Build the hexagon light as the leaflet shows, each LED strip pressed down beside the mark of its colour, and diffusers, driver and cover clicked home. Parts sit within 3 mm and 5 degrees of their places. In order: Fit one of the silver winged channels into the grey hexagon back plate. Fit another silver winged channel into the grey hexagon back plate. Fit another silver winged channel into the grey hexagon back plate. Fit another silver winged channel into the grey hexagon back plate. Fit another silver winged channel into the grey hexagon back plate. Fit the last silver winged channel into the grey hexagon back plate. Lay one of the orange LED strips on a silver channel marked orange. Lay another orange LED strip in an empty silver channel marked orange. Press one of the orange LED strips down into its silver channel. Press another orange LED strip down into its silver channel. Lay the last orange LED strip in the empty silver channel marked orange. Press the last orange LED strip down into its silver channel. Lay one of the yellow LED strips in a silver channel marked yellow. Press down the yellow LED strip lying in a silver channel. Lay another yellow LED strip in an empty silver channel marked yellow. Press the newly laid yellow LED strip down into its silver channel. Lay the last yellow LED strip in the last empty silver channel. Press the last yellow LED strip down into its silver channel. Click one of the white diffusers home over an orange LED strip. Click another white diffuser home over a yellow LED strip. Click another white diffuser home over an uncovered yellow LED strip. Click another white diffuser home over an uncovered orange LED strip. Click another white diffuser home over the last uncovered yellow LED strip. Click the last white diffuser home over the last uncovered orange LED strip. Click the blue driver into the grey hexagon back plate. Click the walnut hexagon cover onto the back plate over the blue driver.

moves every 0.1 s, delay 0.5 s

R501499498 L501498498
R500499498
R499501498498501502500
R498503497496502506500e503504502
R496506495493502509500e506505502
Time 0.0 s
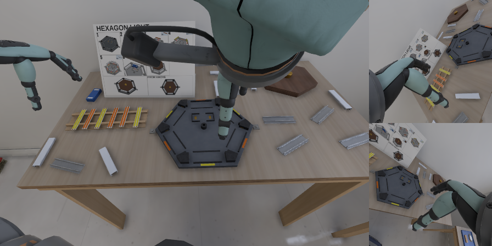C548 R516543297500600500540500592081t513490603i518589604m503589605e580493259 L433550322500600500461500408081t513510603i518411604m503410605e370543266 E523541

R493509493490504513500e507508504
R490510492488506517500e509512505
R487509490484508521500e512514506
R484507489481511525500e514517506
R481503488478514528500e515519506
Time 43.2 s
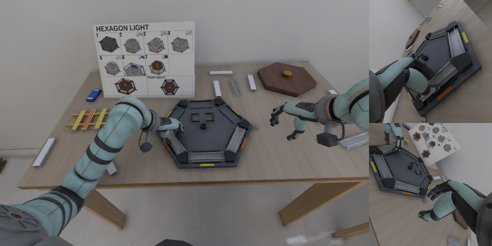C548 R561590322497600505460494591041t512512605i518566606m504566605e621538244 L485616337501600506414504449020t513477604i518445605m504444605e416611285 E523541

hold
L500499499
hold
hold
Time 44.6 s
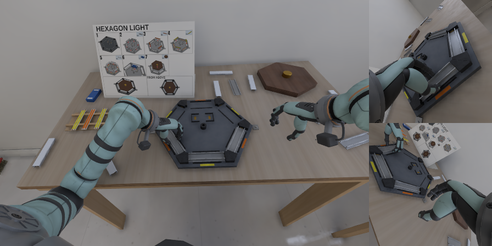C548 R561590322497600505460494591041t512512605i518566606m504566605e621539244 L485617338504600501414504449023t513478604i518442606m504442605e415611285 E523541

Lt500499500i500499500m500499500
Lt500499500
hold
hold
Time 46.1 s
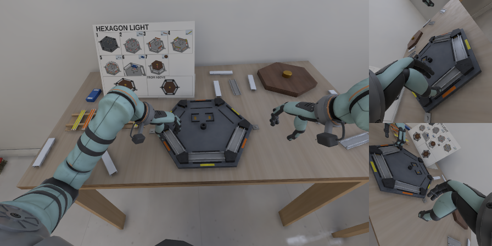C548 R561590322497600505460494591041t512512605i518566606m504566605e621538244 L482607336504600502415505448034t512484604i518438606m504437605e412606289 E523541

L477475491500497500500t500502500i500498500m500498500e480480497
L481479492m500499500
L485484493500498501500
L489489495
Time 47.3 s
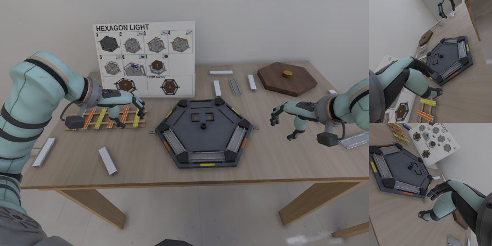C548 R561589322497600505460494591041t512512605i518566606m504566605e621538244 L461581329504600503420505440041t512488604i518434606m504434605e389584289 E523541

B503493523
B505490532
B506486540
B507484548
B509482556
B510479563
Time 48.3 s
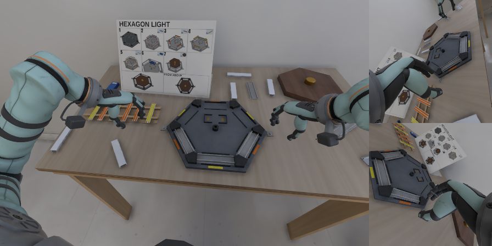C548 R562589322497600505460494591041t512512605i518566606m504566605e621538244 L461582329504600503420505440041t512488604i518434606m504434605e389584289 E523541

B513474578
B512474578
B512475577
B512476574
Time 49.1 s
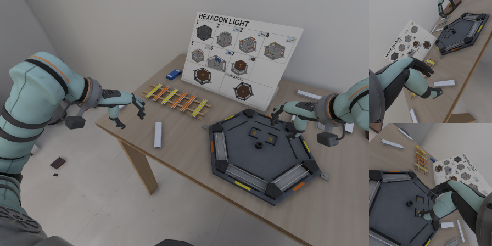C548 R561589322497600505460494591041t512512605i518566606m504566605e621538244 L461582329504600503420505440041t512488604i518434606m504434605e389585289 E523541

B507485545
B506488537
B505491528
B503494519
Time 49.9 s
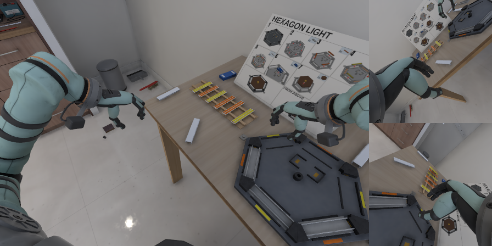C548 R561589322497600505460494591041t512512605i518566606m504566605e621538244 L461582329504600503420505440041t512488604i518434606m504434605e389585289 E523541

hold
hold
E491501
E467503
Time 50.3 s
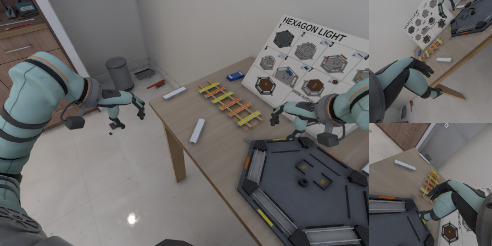C548 R561589322497600505460494591041t512512605i518566606m504566605e621538244 L461582328504600503420505440041t512488604i518434606m504434605e389584289 E523541

E434505
E402508
E380510
E372511
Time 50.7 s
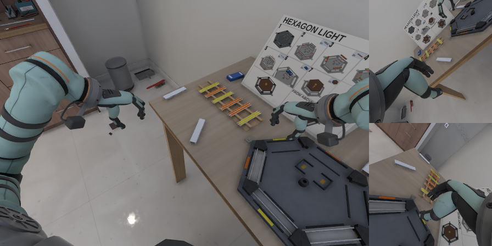C548 R561589322497600505460494591041t512512605i518566606m504566605e621538244 L461582329504600503420505440041t512488604i518434606m504434605e389584289 E523541

E379510
E402508
E436505
hold
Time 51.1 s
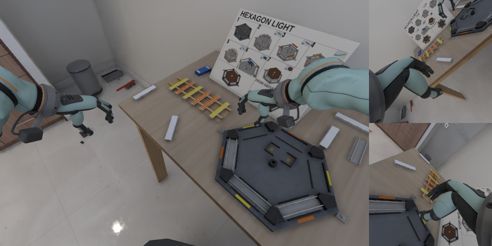C550 R538589334496600505439494579041t512512605i518566606m504566605e614538272 L438581317503600504436505423041t512488604i518434606m504434605e378584262 E509542

hold
hold
hold
hold
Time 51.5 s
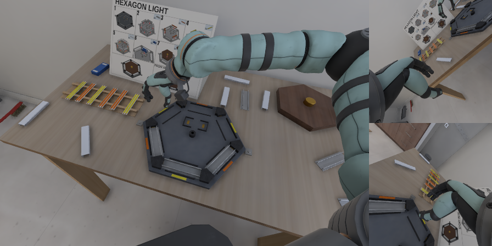C552 R479588340494600502408494538041t512512605i518566606m504566605e576537324 L402580275501600505484505401041t512488604i518434606m504434605e378583197 E479544

hold
R503499501
R507500503
R512500506500499500500
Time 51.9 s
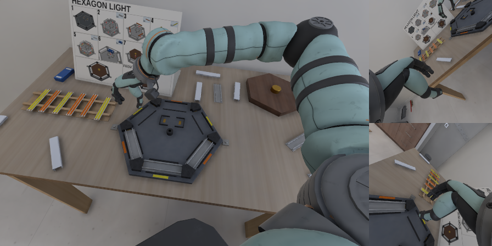C552 R467588337494600501404494527041t512512605i518566606m504566605e565537332 L398580264500600505495505400041t512488604i518434606m504434605e382583183 E472545

R517500510
R522501514500499500500
R528502517500498500500
R532503520500498500500
R533504521500498500500
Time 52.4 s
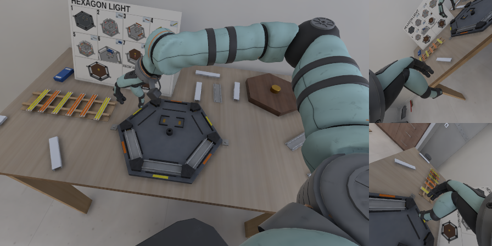C552 R469589338494600502404494527041t512512605i518566606m504566605e567537332 L398580264500600505495505400041t512488604i518434606m504434605e382583183 E472545

R533504522500498500500
R533505522500498499500
R534505521500498499500
R534505521500498500500
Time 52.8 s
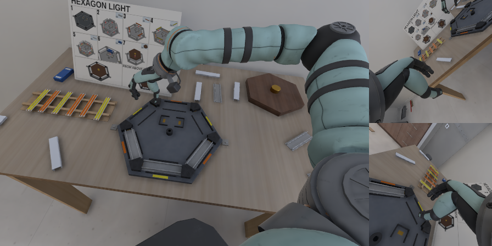C552 R479590345494600501403494525041t512512605i518566606m504566605e575538330 L398580264500600505495505400041t512488604i518434606m504434605e382583183 E472545

R534506521500498500500
R534507521500498500500
R534506521500498500500
R533506521500497499500
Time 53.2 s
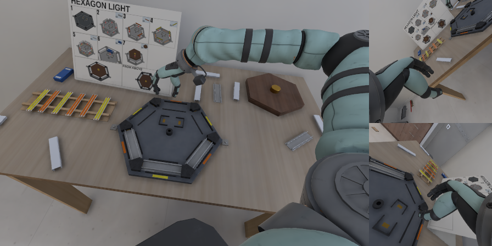C552 R494592355494600501403494522041t512512605i518566606m504566605e585539326 L398580264500600505495505400041t512488604i518434606m504434605e382583183 E472545

R533507521e505503497
R533507521501498500500
R533508521501498500500
R533509521500498499500
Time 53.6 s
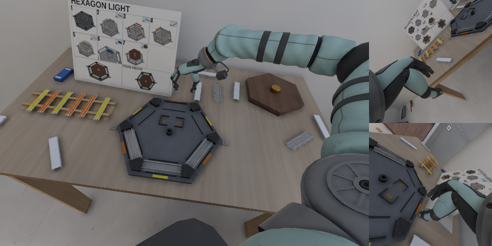C552 R509596365494600501402494519041t512512605i518566606m504566605e593541321 L398580264500600505495505400041t512488604i518434606m504434605e382583183 E472545

R533511521500498499500
R531513520500498500500
R527516518500498500500
R522518515e491521504
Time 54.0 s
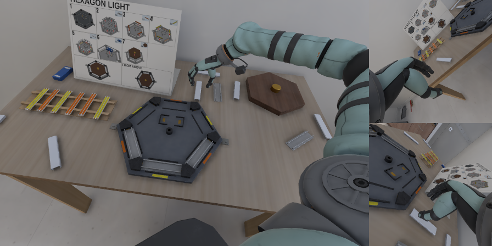C552 R524598374494600501401494515041t512512605i518566606m504566605e596542319 L398580263500600505495505400041t512488604i518434606m504434605e382582183 E472545

R516518510501499499500
R511516506e493519502
R505511502
R501507500
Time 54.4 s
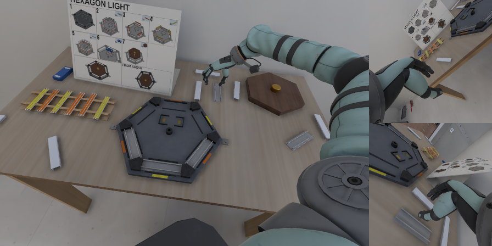C552 R538605384493600500401494511041t512512605i518566606m504566605e595547320 L398580263500600505495505400041t512488604i518434606m504434605e381583183 E472545

hold
R500499499
hold
hold
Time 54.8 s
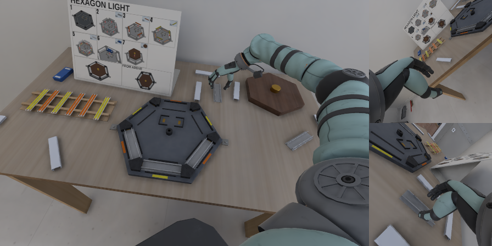C552 R545613388494600500401494510041t512512605i518566606m504566605e592556321 L398580264500600505495505400041t512488604i518434606m504434605e382583183 E472545

hold
hold
R499498499
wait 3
R500500499
R500502499
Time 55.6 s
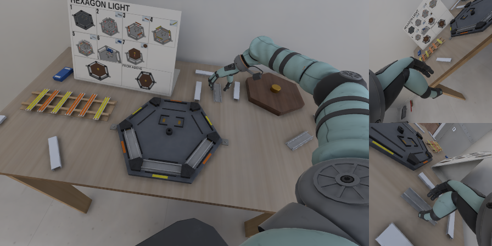C552 R545615389494600500401494510041t512512605i518566606m504566605e592558321 L398580264500600505495505400041t512488604i518434606m504434605e382583183 E472545

R500504498
R500504498
R500503499
hold
hold
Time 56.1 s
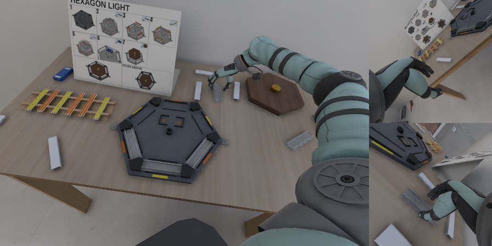C552 R545615389494600500401494510041t512512605i518566606m504566605e591558321 L398580264500600505495505400041t512488604i518434606m504434605e382583183 E472545

R500499499
R500500499
R500500499
R500500499
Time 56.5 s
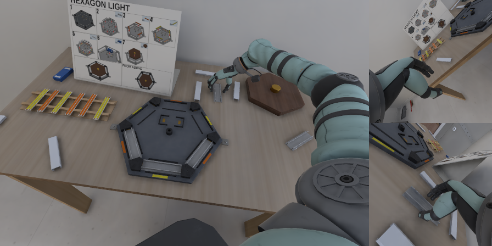C552 R545617389494600500401494510041t512512605i518566606m504566605e591559321 L398580264500600505495505400041t512488604i518434606m504434605e382583183 E472545

hold
R500498499
hold
hold
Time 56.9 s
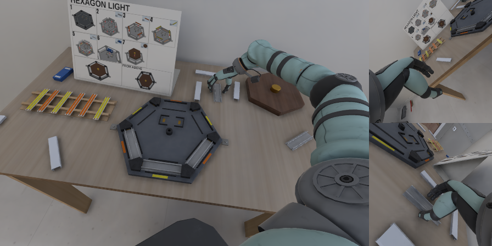C552 R545618389494600500401494510041t512512605i518566606m504566605e591559321 L398580264500600505495505400041t512488604i518434606m504434605e382583183 E472545

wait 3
Rt500502500i500498500m500498500
Rt500508500i500492500m500493500
Rt500512500i500487500m500488500
Rt500512500i500491500m500488500
Rt501505499i500496499m500498500
Rt501506498i500495498m500499499
Rt501506498
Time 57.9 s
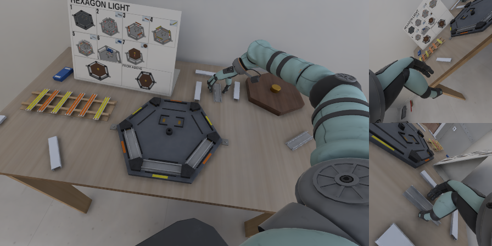C552 R545618389494600500401494510041t512513605i518566606m504566605e591560322 L398580264500600505495505400041t512488604i518434606m504434605e382583183 E472545

Rt500507498i500494499m500497499
Rt500507499
hold
Ri499495499
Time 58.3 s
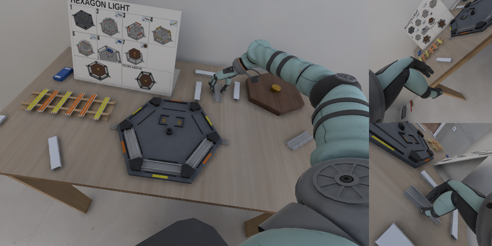C552 R545618389494600500401494510022t512522605i518556606m504556606e591560322 L398580264500600505495505400041t512488604i518434606m504434605e382583183 E472545

hold
R501496499
R500493499
R499488497
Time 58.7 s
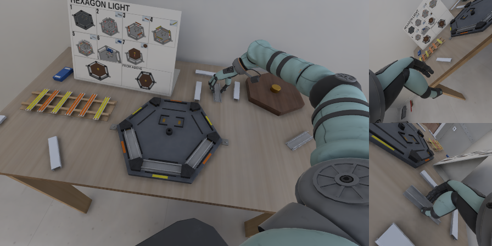C552 R545618389494600500401494510020t512523604i518555605m504556605e591560322 L398580264500600505495505400041t512488604i518434606m504434605e382583183 E472545

R499482495500499500500
R496477490500497500500
R493474484501495500500
R490476476502493500500
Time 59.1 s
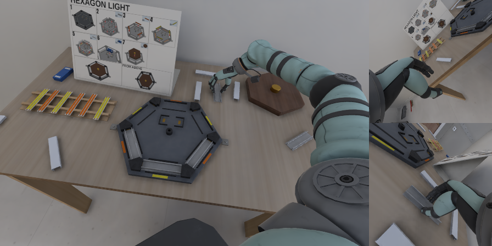C552 R545617389494600500401494510020t512523605i518555606m504556605e591559322 L398580264500600505495505400041t512488604i518434606m504434605e382583183 E472545

R487481469501491500500
R486486466501490501500
R486490464502490501500
R485494464501489500500
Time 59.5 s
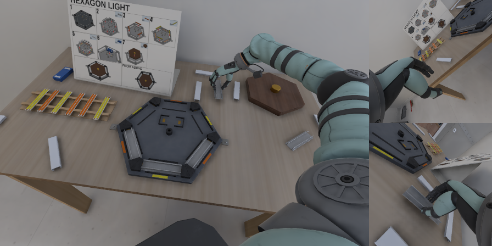C552 R544611387495600501400494508020t512523605i518555606m504556605e593556320 L398580264500600505495505400041t512488604i518434606m504434605e382583183 E472545

R485496464501489500500
R485498464501489501500
R486501464501489501500
R487505466501490500500
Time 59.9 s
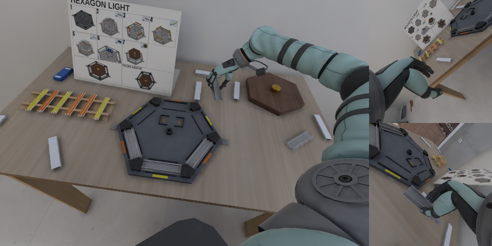C552 R538603375495600503400495495020t512523605i518555606m504556605e600549316 L398580264500600505495505400041t512488604i518434606m504434605e382583183 E472545

R488508470501491500500
R491511478501493501500
R494513485500495501500
R497511492
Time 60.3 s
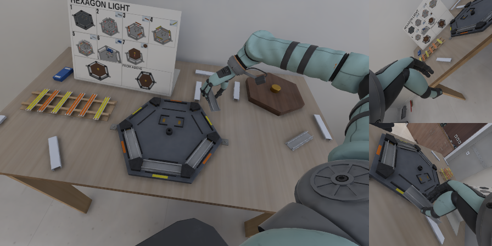C552 R531601359494600505402495479020t512523605i518555606m504556605e604546312 L398580264500600505495505400041t512488604i518434606m504434605e382583183 E472545

R499508496500499500500
R500503498
hold
hold
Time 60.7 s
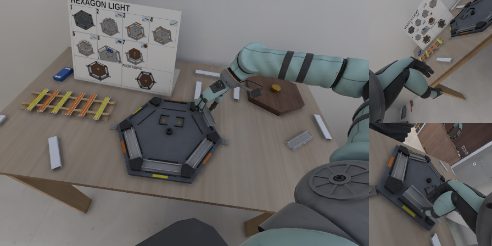C552 R526605347493600507406496466020t512523605i518555606m504556605e605546311 L398580264500600505495505400041t512488604i518434606m504434605e382583183 E472545

R500499499
R499501500500500499500
R498502500499500498500
R498501499499500498500
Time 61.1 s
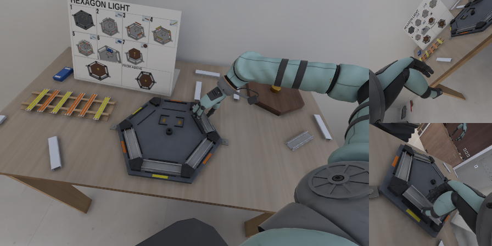C552 R525609345493600506407495464020t512523605i518555606m504556605e605549311 L398580264500600505495505400041t512488604i518434606m504434605e382583183 E472545

R499502499499500498500
R500502499
R500502499
R500501498
R501499497
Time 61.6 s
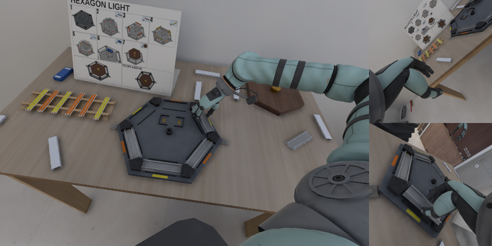C552 R524610345494600506407496464020t512523605i518555606m504556605e604550312 L398580264500600505495505400041t512488604i518434606m504434605e382583183 E472545

R501499497
R501500498499500499500
R500500499498500499500
R500500500497500499500
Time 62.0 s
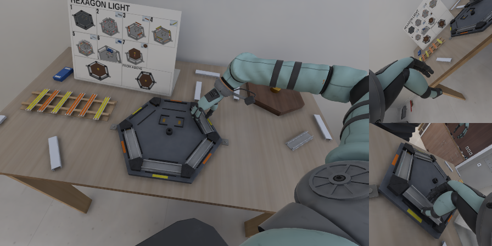C552 R524612345496600505407498464020t512523605i518555606m504556605e603551313 L398580264500600505495505400041t512488604i518434606m504434605e382583183 E472545

R500500500496500498500
R500501499497500498500
R500501499498500499500
R500501499
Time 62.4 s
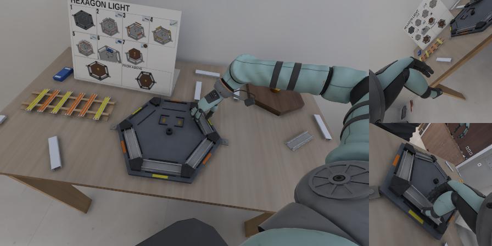C552 R524612344496600504407498464020t512523605i518555606m504556605e603551313 L398580264500600505495505400041t512488604i518434606m504434605e382583183 E472545

R500501500499500500500
R500501500
hold
hold
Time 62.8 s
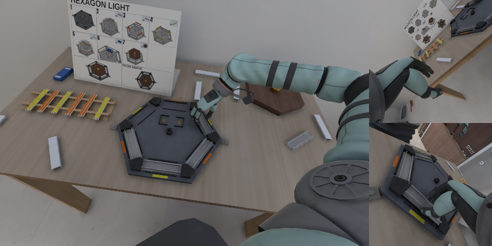C552 R524613344499600499407498464020t512523605i518555606m504556605e602552314 L398580264500600505495505400041t512488604i518434606m504434605e382583183 E472545

hold
hold
hold
hold
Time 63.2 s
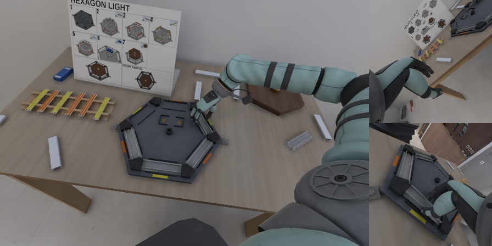C552 R524614345499600497407498464020t512523605i518555606m504556605e601553315 L398580264500600505495505400041t512488604i518434606m504434605e382583183 E472545

hold
R501499499
hold
hold
R502499499500500499500
hold
hold
R502499500
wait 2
R501498499
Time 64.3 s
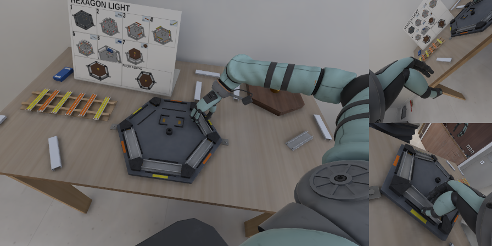C552 R524614344500600497407499464020t512523604i518555606m504556605e601553315 L398580264500600505495505400041t512488604i518434606m504434605e382583183 E472545

R501497500
R501496500
Rt501504499i500495499
Rt500502500i500499500m500499500
Rt499500500i500501500m500501500
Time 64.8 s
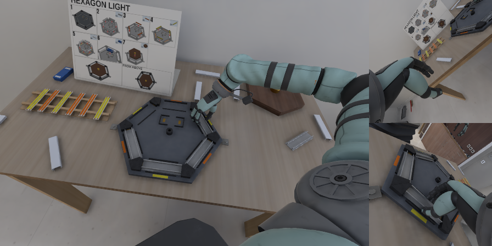C552 R525614345500600497407499464020t512524604i518556606m504557605e601553315 L398580264500600505495505400041t512488604i518434606m504434605e382583183 E472545

Rt500499500i500502500m500502500
Rt500499500i500502500m500503500
Rt500498500i500503500m500503500
Rt500495500i500506500m500505500
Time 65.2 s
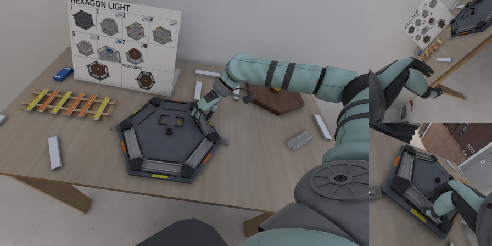C552 R525614345500600497407499464021t512523605i518555606m504556605e601553315 L398580264500600505495505400041t512488604i518434606m504434605e382583183 E472545

Ri500505500m500503500
Rt501496500i500502500
hold
Rt501499500
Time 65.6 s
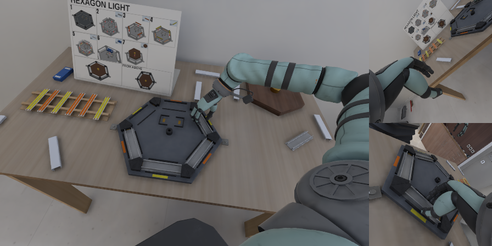C552 R525614345500600497407499464024t512521605i518558606m504559605e601553315 L398580264500600505495505400041t512488604i518434606m504434605e382583183 E472545

hold
hold
hold
R501495499
R502490499
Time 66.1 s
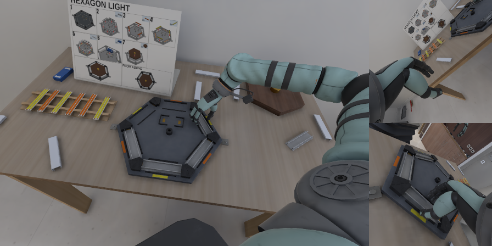C552 R525614345500600497407499464033t513516605i518562606m503562605e601553315 L398580264500600505495505400041t512488604i518434606m504434605e382583183 E472545

R505484499501502500500
R510478498501505500500
R518476496500508500500
R526477494500511500500t500499500i500501500m500501500
R529481494500514501500
R530486495500515501500
